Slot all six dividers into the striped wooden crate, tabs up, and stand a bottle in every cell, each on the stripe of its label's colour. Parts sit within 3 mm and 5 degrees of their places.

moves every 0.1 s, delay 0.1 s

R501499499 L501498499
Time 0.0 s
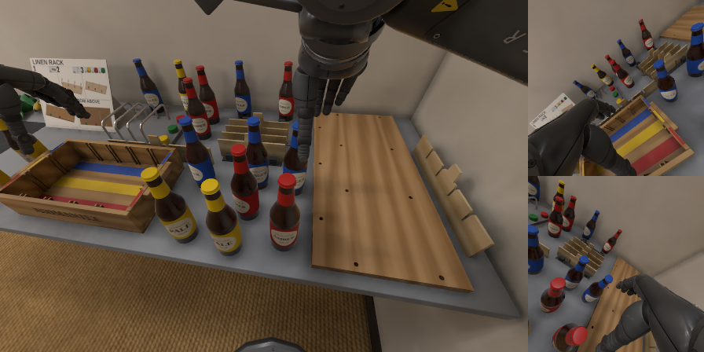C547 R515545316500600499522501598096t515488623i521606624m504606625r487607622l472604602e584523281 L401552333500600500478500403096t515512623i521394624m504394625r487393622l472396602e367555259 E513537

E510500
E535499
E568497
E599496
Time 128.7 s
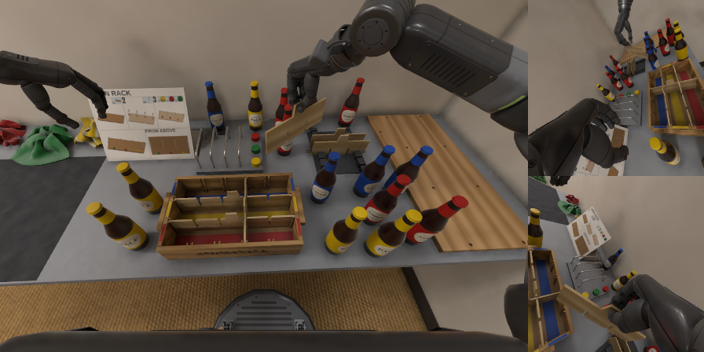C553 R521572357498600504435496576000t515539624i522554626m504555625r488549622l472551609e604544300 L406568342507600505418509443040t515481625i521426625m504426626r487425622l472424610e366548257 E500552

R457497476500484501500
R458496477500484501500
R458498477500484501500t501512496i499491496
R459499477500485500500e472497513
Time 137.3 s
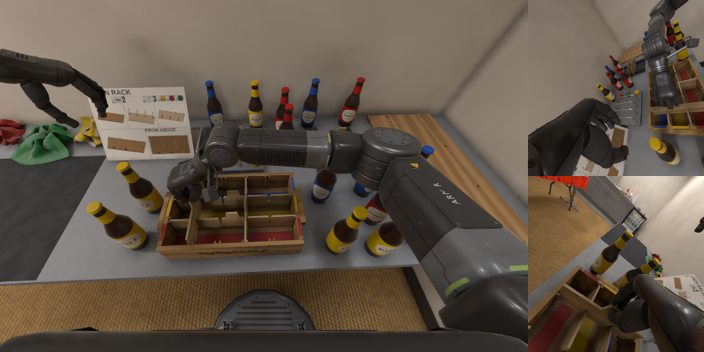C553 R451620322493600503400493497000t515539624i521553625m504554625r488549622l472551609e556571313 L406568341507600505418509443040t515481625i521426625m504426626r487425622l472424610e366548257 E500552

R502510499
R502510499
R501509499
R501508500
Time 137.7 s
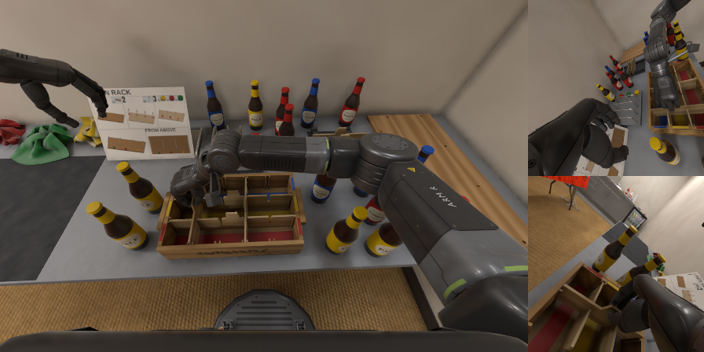C553 R452625321493600503400493497000t515539624i521553625m504554625r488549622l472551609e556573313 L406568341507600505418509443040t515481625i521426625m504426626r487425622l472424610e366548257 E500552

R501507499
R501505499
R501504499
R501503500
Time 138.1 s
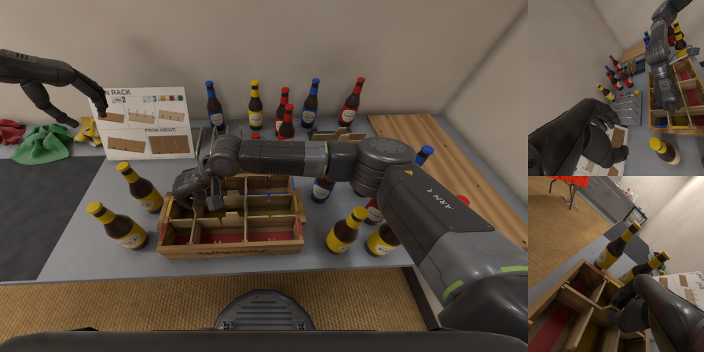C553 R452628322493600503400493497000t515539624i521553625m504554625r488549622l472551609e556575312 L406568341507600505418509443040t515481625i521426625m504426626r487425622l472424610e366548257 E500552

R501503499
hold
hold
hold
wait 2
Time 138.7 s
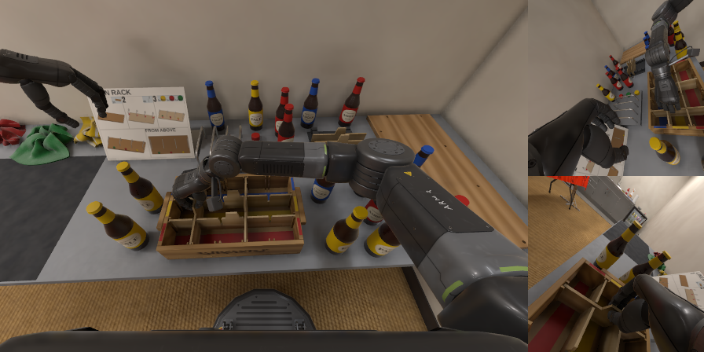C553 R451628322493600503400493497000t515539624i521553625m504554625r488549622l472551609e556576312 L406568342507600505418509443040t515481625i521426625m504426626r487425622l472424610e366548258 E500552

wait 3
R501501500
R501500500t501509497i499494497m500496498
Rt500503499i500498499m500499499
Rt500499500i500501500m500501500r500501500l500501500
Rt500499500i500501500m500502500r500502500l500502500
Rt500498500i500502500m500502500r500503500l500503500
Rt500498500i500502500m500502500r500503500l500503500
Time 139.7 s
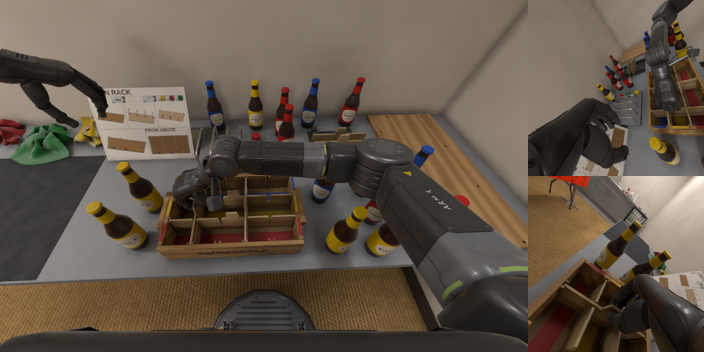C553 R451628322493600503400493497004t515537624i521555625m504556625r488550622l472552609e556576312 L406568341507600505418509443040t515481625i521426625m504426626r487425622l472424610e367548257 E500552

Rt500495500i500507500m500505500r500507500l500505500
Rt500493500i500508500m500507500r500512500l500512500
Rr500510500l500510500
Rt500497500r500508500l500508500
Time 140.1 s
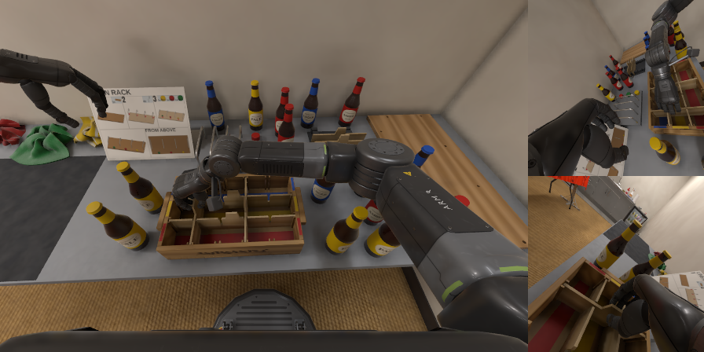C553 R452628322493600503400493497013t515532624i521561625m504560625r488557622l472558609e556576312 L406568341507600505418509443040t515481625i521426625m504426626r487425622l472424610e366548257 E500552

Rl500504500
Rm500501500
hold
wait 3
R501492499
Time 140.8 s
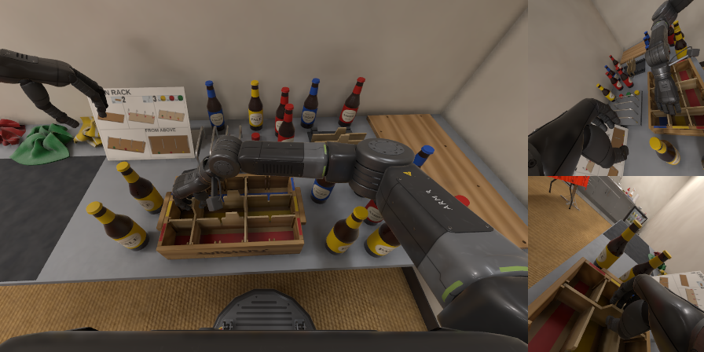C553 R452628322493600503400493497020t515529624i521564625m504564625r488565622l472567609e556576312 L406568341507600505418509443040t515481625i521426625m504426626r487425622l472424610e366548257 E500552

R501485499
R501477499e500485504
R501474498
R502471499
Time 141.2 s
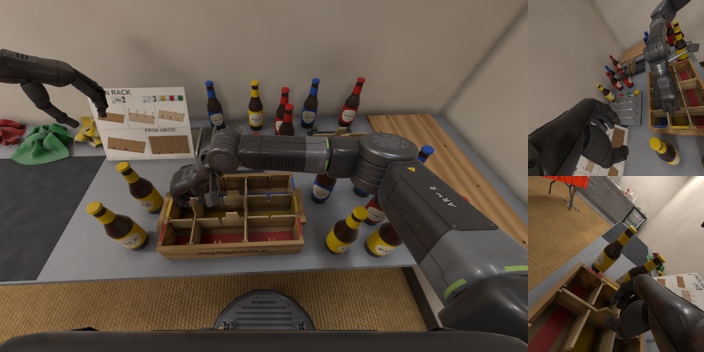C553 R452624322493600503400493497020t515529624i521564625m504564625r488565622l472567609e556573313 L406568341507600505418509443040t515481625i521426625m504426626r487425622l472424610e366548257 E500552

R505470500
R513468504499504500500
R523468507499508500500
R533469511499512500500
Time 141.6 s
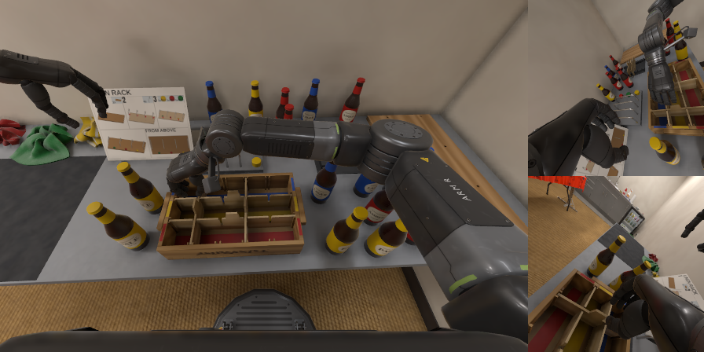C553 R455611323493600503400493500020t515529624i521564625m504564625r488565622l472567609e559567314 L406568342507600505418509443040t515481625i521426625m504426626r487425622l472424610e367548257 E500552

R541472514500514500500e536480499
R544473516500515500500
R545474516499515499500
R544474517499515499500
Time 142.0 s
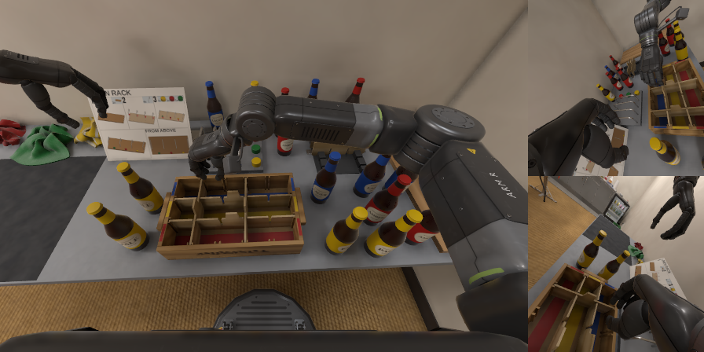C553 R468601328493600504402493516020t515529624i521564625m504564625r488565622l472567609e573560314 L406568342507600505418509443040t515481625i521426625m504426626r487425622l472424610e366548257 E500552

R543474517499515499500
R544474517499516499500
R544474517499516499500e532482488
R544477518500516500500
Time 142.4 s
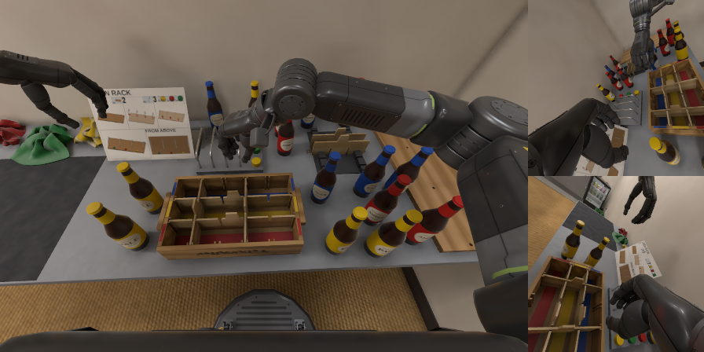C553 R487590336495600503408494540020t515529624i521564625m504564625r488565622l472567609e587554310 L406568342507600505418509443040t515481625i521426625m504426626r487425622l472424610e366548257 E500552

R545480520500515500500r500499500
R546484522499516499500
R545488525499516499500t500501500m500501500
R545492527499516500500m500499500
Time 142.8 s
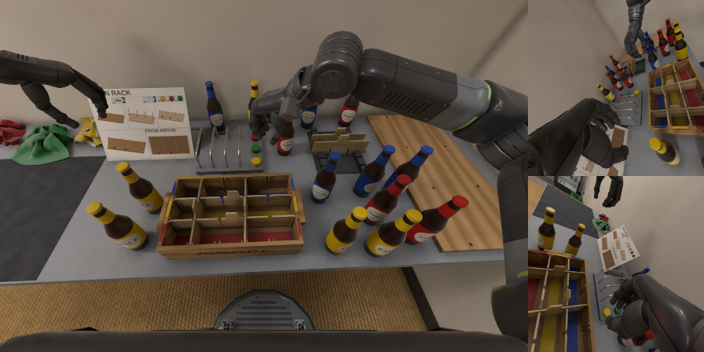C553 R504583344497600503419495559020t515529624i521564625m504564625r488564622l472567609e598550304 L406568342507600505418509443040t515481625i521426625m504426626r487425622l472424610e366548257 E500552

R545496528500516500500i500499500r500499500l500499500e520496486
R545499529500516500500t500504499i499498500m500499500
R544501529500516499500t500501500i500499500m500499500
R545503530500516499500
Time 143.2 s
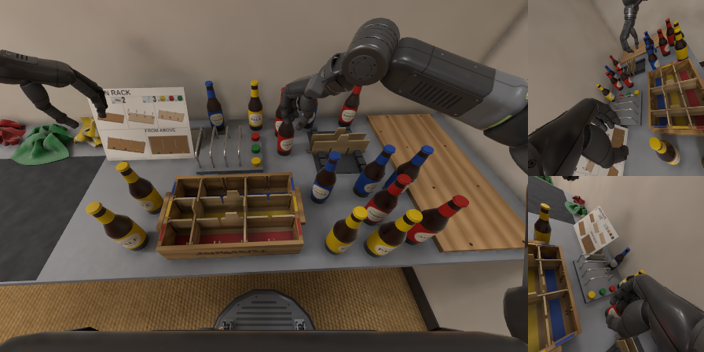C553 R519582354497600504432495573018t515531624i521563625m504564625r488564622l472566609e606548299 L406568341507600505418509443040t515481625i521426625m504426626r487425622l472424610e366548257 E500552

R544504530500516500500r500499500l501499500
R544504530500516500500
R544503530500516500500i500499500m500499500
R543502530500515499500t500504499i499498500e504497496
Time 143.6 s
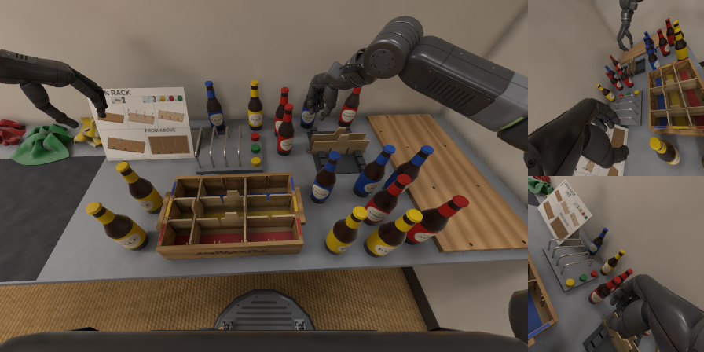C553 R539584368498600503452496588017t515531624i521563625m504563625r488563622l473565609e611549295 L406568342507600505418509443040t515481625i521426625m504426626r487425622l472424610e366548257 E500552

R543502530500516499500t500501500i500499500l500499500
R543502531501516499500t500504499i500499499
R543504530500516500500t500499500i500499500m500499500r500499500
R543506529500516500500t500503499i500498500
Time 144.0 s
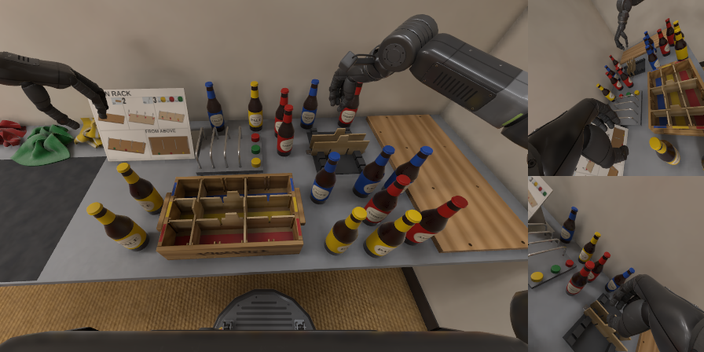C553 R555586380500600503471497596013t515534624i521561625m504562625r488563622l473564609e612550295 L406569342507600505418509443040t515481625i521426625m504426626r487425622l472424610e366548257 E500552

R541509527500516500500t500499501i500500501
R534517523501514499500t500502500i500500499
R527525519501510499500t500498501i500501500
R518532512501506500500e498511502
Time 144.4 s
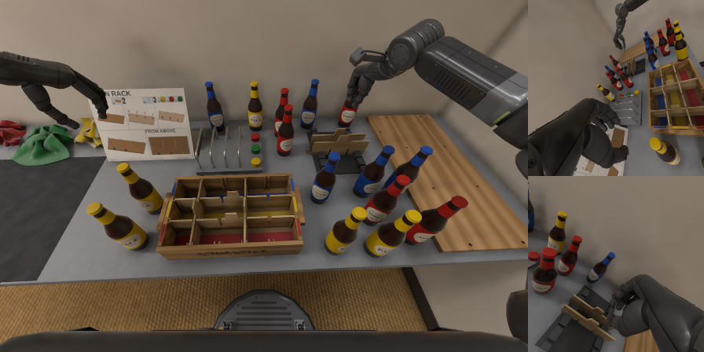C553 R569589390500600503490497599012t515534624i521560625m504561625r488562622l473564609e610551296 L406569342507600505418509443040t515481625i521426625m504426626r487425622l472424610e366548257 E500552

R511537506
R505540502
R502540500
R500541499
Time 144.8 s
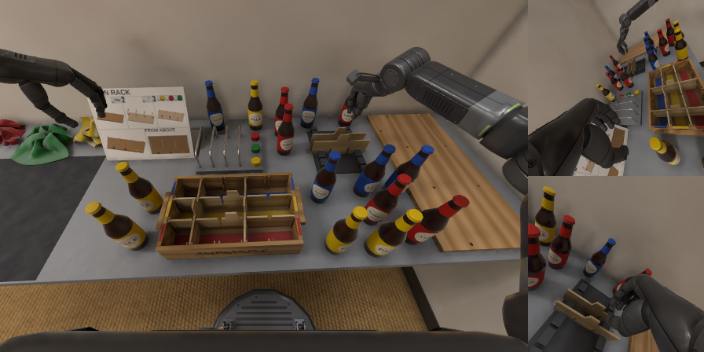C553 R574605394500600503495497600013t515533625i521561625m504561625r488562622l473564609e609556296 L406568341507600505418509443040t515481625i521426625m504426626r487425622l472424610e366548257 E500552

R500539499
R500531499
R500522499e497507501
R500511499
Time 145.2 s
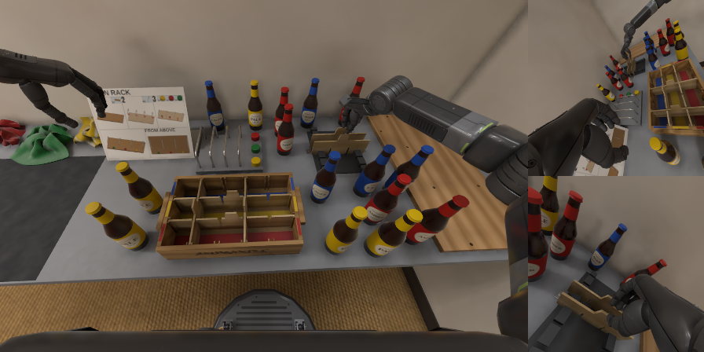C553 R573619394500600503495497600013t515533625i521561625m504561625r488562622l473564609e608563296 L406568341507600505418509443040t515481625i521426625m504426626r487425622l472424610e366548257 E500552

hold
hold
hold
R501502499
R501505499
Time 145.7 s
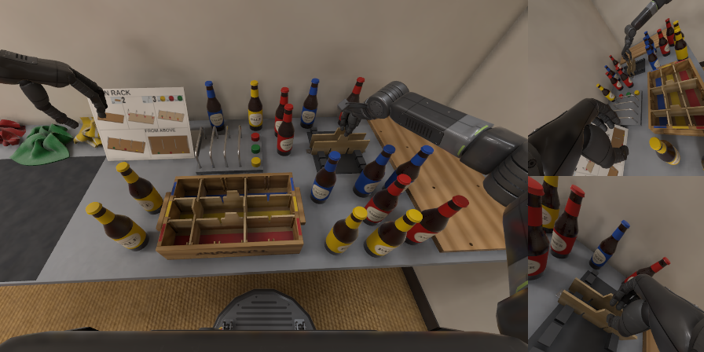C553 R573622394500600504495497600013t515533625i521561625m504561625r488562622l473564609e607564296 L406568341507600505418509443040t515481625i521426625m504426626r487425622l472424610e366548257 E500552

R501508499
R502510499
R502511499
R502512499
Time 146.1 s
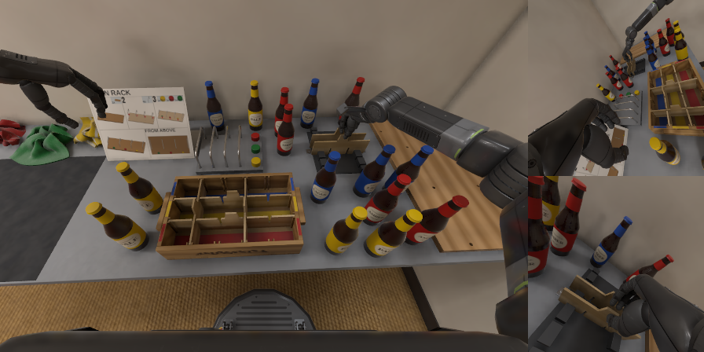C553 R574625394500600503495497600013t515533625i521561625m504561625r488562622l473564609e607565296 L406568341507600505418509443040t515481625i521426625m504426626r487425622l472424610e366548257 E500552

R501509499
R501506499
hold
hold
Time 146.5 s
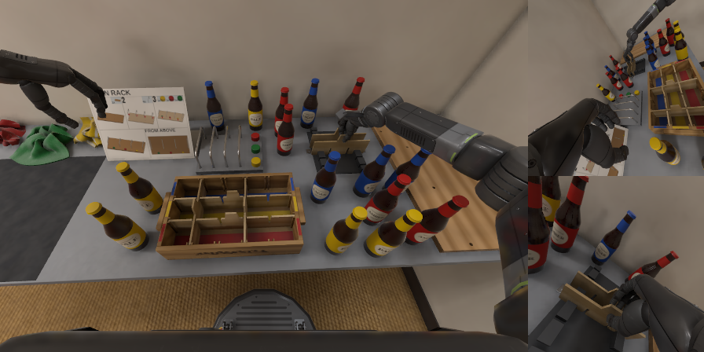C553 R574629394500600504495497600013t515533625i521561625m504561625r488562622l473564609e607567296 L406568341507600505418509443040t515481625i521426625m504426626r487425622l472424610e366548257 E500552

hold
Rt500502500i500498500m500498500r500498500l500498500
R501500499t500504499i500499500m500500501
Rt501509498i500496499m500499500l500498500
Rt500501500i500499500
Rt500504499i500498499m500499499
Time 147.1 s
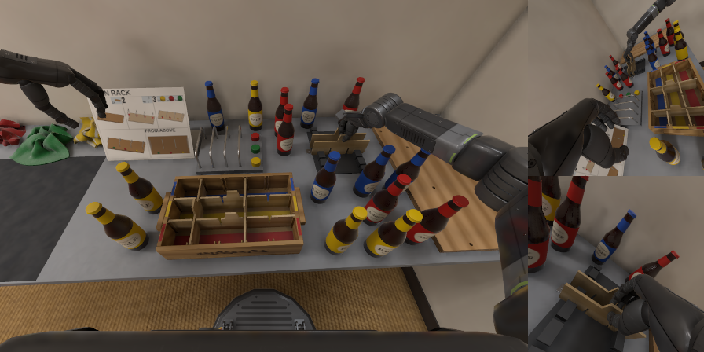C553 R574629394500600504495497600006t515538623i521559625m504560625r488560622l473562609e606567296 L406568341507600505418509443040t515481625i521426625m504426626r487425622l472424610e366548257 E500552

Rt499498501i500500501m500498500r500497500l500498500
Rt500502501i500497501m500496501r500495500l500495500
Rt500502501r500495500l500495500
Rt500504500i500494500m500495500r500494500l500495500
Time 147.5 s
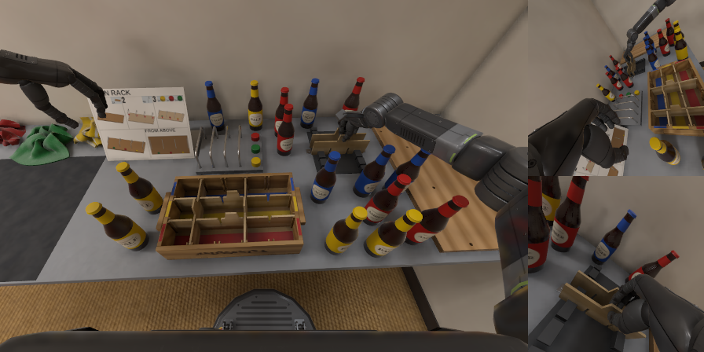C553 R574629394500600504495497600006t515538624i521558626m504558625r488557622l473560609e606567296 L406568341507600505418509443040t515481625i521426625m504426626r487425622l472424610e366548257 E500552

Rt500500499i500496499m500494499l500495500
Rt500505499m500498499r500495500l500495500
Rt501511497i499495498
Rt502517495i499494498m500499499
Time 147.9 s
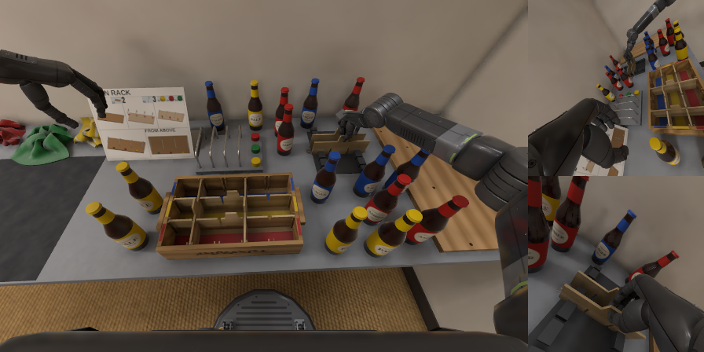C553 R574629394500600504495496600002t515538625i521555626m504555626r488551622l472552609e606567296 L406568341507600505418509443040t515481625i521426625m504426626r487425622l472424610e366548257 E500552

Ri499493497m500497498
Ri500491497m500495498r500499500l500499500
hold
Rt501514495
hold
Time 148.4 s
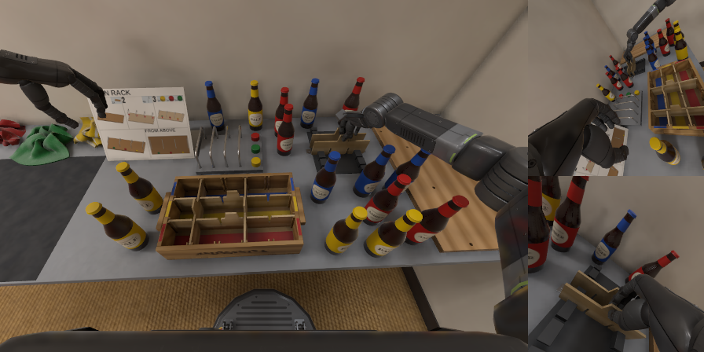C553 R574629394500600504495496600000t515540625i522555626m503556626r488549622l472551609e606567296 L406568341507600505418509443040t515481625i521426625m504426626r487425622l472424610e366548257 E500552

hold
R500496499
R500492499
R500487499
R500484499
R501482499
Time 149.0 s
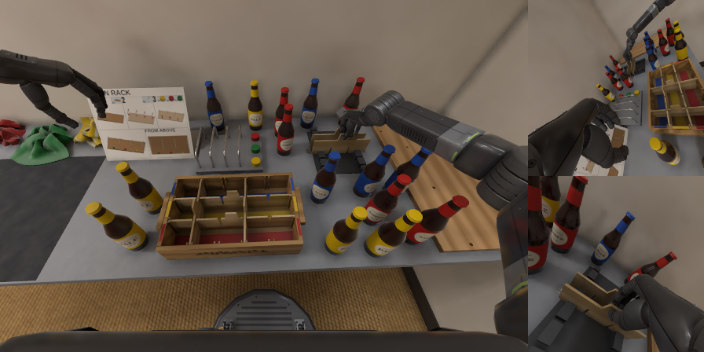C553 R574628394500600503495497600000t515540625i522555626m503556626r488549622l472551609e607566296 L406568341507600505418509443040t515481625i521426625m504426626r487425622l472424610e366548257 E500552

R502480499
R501472499
R500462499e503482501
R500453499
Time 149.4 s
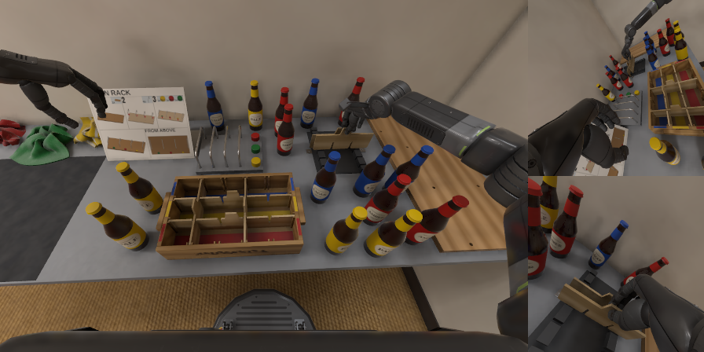C553 R574619393500600503495497600000t515540625i522555626m503556626r488549622l472551609e608563296 L406568341507600505418509443040t515481625i521426625m504426626r487425622l472424610e366548257 E500552

R501451499
R500450498
R500449498
R500449498e498477503
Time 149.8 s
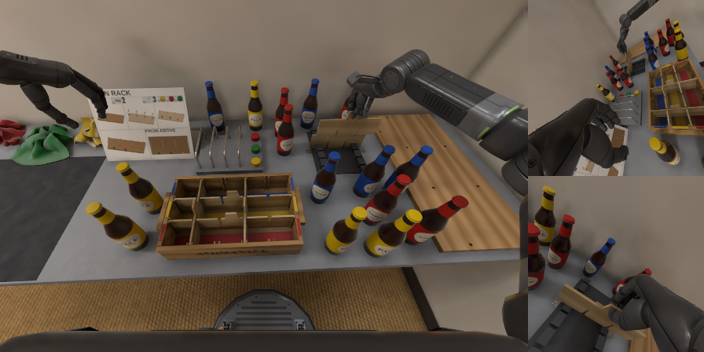C553 R574601394500600504495496600000t515540625i522555626m503556626r488549622l472551609e609556296 L406568341507600505418509443040t515481625i521426625m504426626r487425622l472424610e366548257 E500552

R499450498499499500500
R493454494499497500500i498490496m501494497
R485462489500495500500
R477474483500490500500
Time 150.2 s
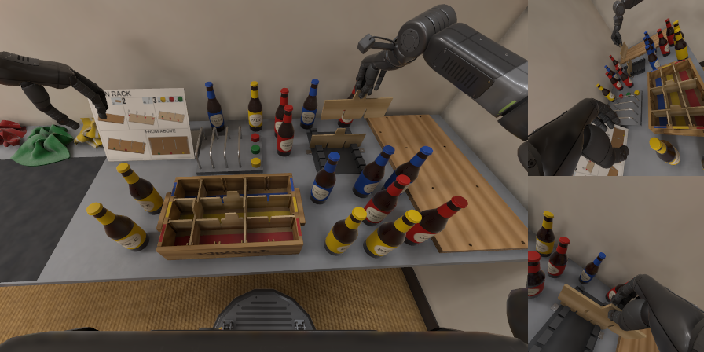C553 R573582393500600503493497600000t515540625i522555626m503556626r488549622l472551609e609548297 L406569342507600505418509443040t515481625i521426625m504426626r487425622l472424610e366548257 E500552

R471484478500487500500
R467492475500485500500
R465494474500484500500e504498496
R465496474500484500500
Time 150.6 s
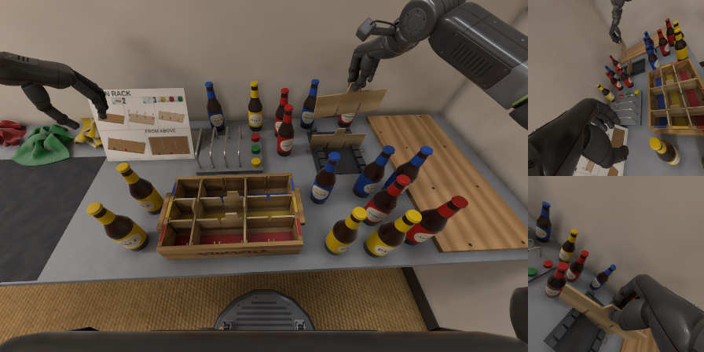C553 R564575386500600503480497598000t515540625i520555626m504556626r488549622l472551609e610546296 L406569341507600505418509443040t515481625i521426625m504426626r487425622l472424610e366548257 E500552

R464496474500484501500
R463496474500484501500
R462495474500484501500
R463495473500484500500
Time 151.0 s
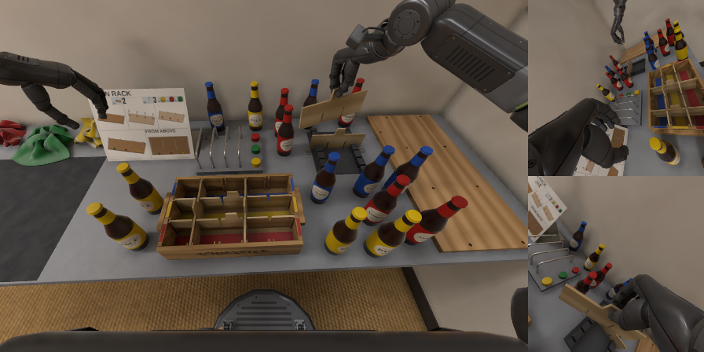C553 R547574375499600504457496590000t515540625i520555626m504556626r488549622l472551609e610546296 L406569342507600505418509443040t515481625i521426625m504426626r487425622l472424610e366548257 E500552

R463495473500484500500e495497504
R464496473500485500500
R463495472500485501500
R463495473500484501500
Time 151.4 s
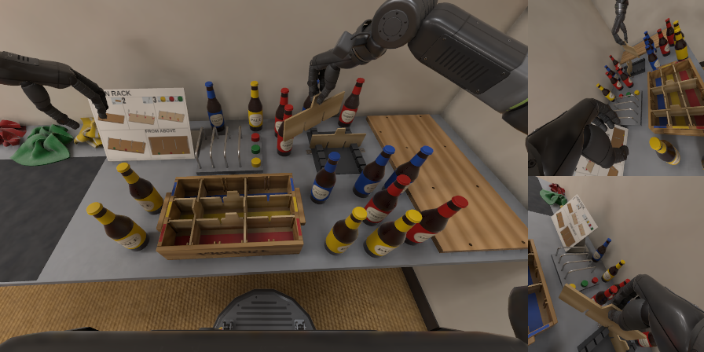C553 R532572365499600504439496579000t515540625i520555626m504556626r488549622l472551609e608545297 L406568342507600505418509443040t515481625i521426625m504426626r487425622l472424610e366548257 E500552

R463496473500484501500
R463496473500484500500
R464496473500484500500i500491497m500495498e485496510
R464497474500484500500
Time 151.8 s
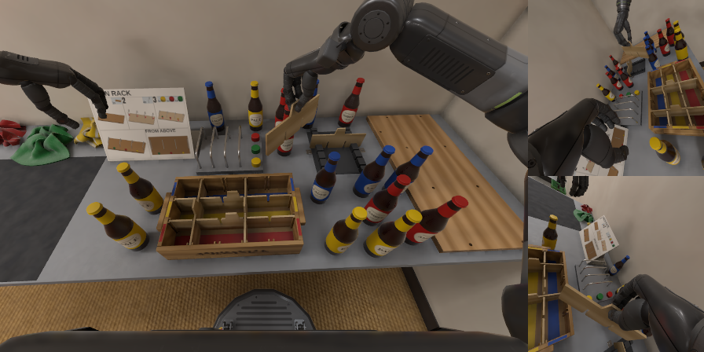C553 R517571355497600503423496564000t515540625i520555626m504556626r488549622l472551609e603545301 L406568342507600505418509443040t515481625i521426625m504426626r487425622l472424610e366548257 E500552

R465498474500485501500
R465501474500485501500
R465502475500484500500
R465504475500484500500
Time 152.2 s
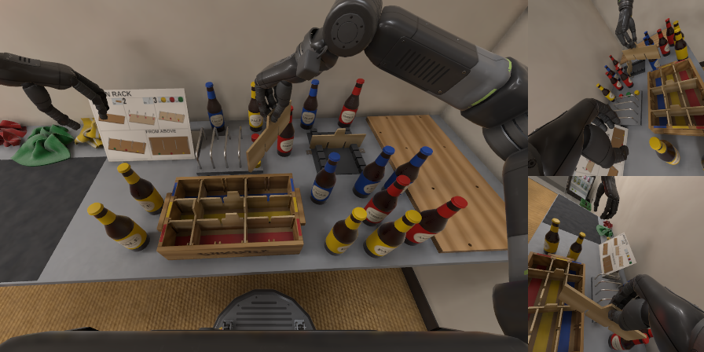C553 R505571347497600503413496549000t515540625i521555626m504556626r488549622l472551609e596545306 L406569342507600505418509443040t515481625i521426625m504426626r487425622l472424610e366548257 E500552

R465505475500484500500
R466506475500485500500
R466506475500485500500e473502511
R466507475500484500500
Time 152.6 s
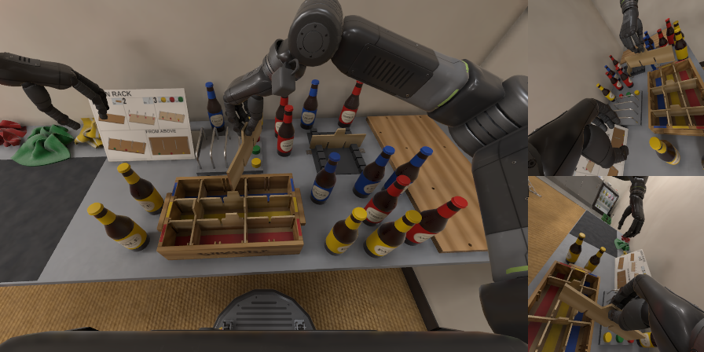C553 R489573336497600502403496526000t515540625i521555626m504556626r488549622l472551609e587547310 L406569342507600505418509443040t515481625i521426625m504426626r487425622l472424610e366548257 E500552

R466509475499484500500
R470510477499484500500
R475516480500486500500
R482520485500490500500
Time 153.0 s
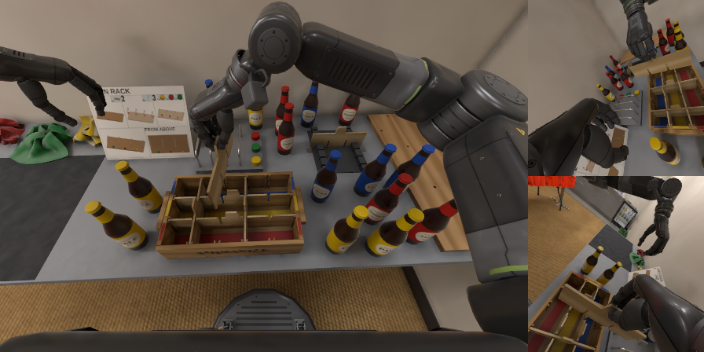C553 R475576326497600501400497504000t515540625i521555626m504556626r488549622l472551609e575547314 L406567341507600505418509443040t515481625i521426625m504426626r487425622l472424610e366548257 E500552

R488523489500495500500
R493526493e494511500
R496528496
R499528498
